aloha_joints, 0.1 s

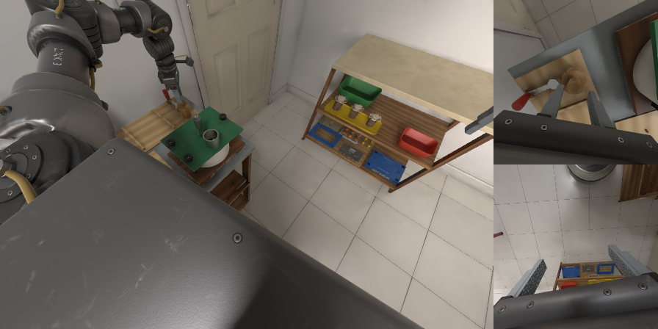R joints 130 25 -129 84 -75 38 141, 577 -291 356, 0 0 -100, 0 100 0, 110. L joints 102 60 -124 64 -72 16 -133, 502 631 122, 0 0 -100, -73 -69 0, 42. Torso joints 735. Base. Head 32 59. Camera 107 36 635, 43 27 -86, 53 -85 0
[1.782, 1.054, -2.160, 1.109, -1.253, 0.274, -2.316, 0.38, 2.277, 0.434, -2.256, 1.466, -1.306, 0.661, 2.469, 1.00, 0.735, 0.000, 0.000, 0.000, 0.560, 1.033]

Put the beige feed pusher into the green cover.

[1.773, 1.050, -2.160, 1.101, -1.245, 0.277, -2.319, 0.38, 2.277, 0.434, -2.256, 1.466, -1.306, 0.661, 2.469, 1.00, 0.735, 0.000, 0.000, 0.000, 0.558, 1.033]
